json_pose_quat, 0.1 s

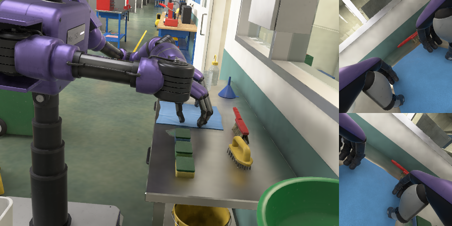R 670 84 888, 3 0 -100, 99 -12 3, 58, tips 26 41 217, 37 125 219, 7 125 219, -22 126 213, -48 130 191. L 675 337 889, 4 0 -100, -99 11 -4, 61, tips 26 -38 218, 37 -125 219, 7 -125 219, -22 -126 213, -48 -130 191. Camera 522 -1350 1462, 3 93 -36, 100 0 9
{"right": {"position": [0.670, 0.084, 0.888], "rotation": [0.009, 0.747, 0.665, 0.010], "gripper": 0.058, "thumb": [0.026, 0.041, 0.217], "index": [0.037, 0.125, 0.219], "middle": [0.007, 0.125, 0.219], "ring": [-0.022, 0.126, 0.213], "little": [-0.048, 0.130, 0.191]}, "left": {"position": [0.675, 0.337, 0.889], "rotation": [0.015, -0.666, 0.746, -0.015], "gripper": 0.061, "thumb": [0.026, -0.038, 0.218], "index": [0.037, -0.125, 0.219], "middle": [0.007, -0.125, 0.219], "ring": [-0.022, -0.126, 0.213], "little": [-0.048, -0.130, 0.191]}}

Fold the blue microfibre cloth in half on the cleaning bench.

{"right": {"position": [0.671, 0.082, 0.884], "rotation": [0.016, 0.747, 0.665, 0.014], "gripper": 0.061, "thumb": [0.027, 0.038, 0.218], "index": [0.036, 0.125, 0.220]}, "left": {"position": [0.675, 0.337, 0.887], "thumb": [0.027, -0.038, 0.218], "ring": [-0.022, -0.127, 0.213]}}
